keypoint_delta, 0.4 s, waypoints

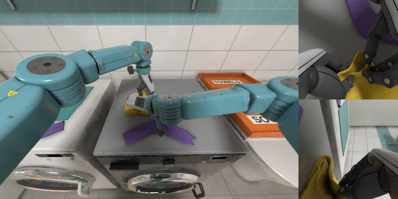R -52 316 349, -4 66 75, -96 -22 15, 0, tips 15 37 126, 21 51 126, 4 50 125. L -51 325 402, -55 84 4, -83 -55 6, 0, tips 21 -59 113, 22 -75 128, 4 -67 126. Base. Head 0 40. Camera 394, 0 65 76, 100 0 0

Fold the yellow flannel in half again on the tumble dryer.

R515511497489498503489497501t505540480i498477488m501489494 L519521498488489504486491504t499494496i499504500m500501500 B500500500 E501500
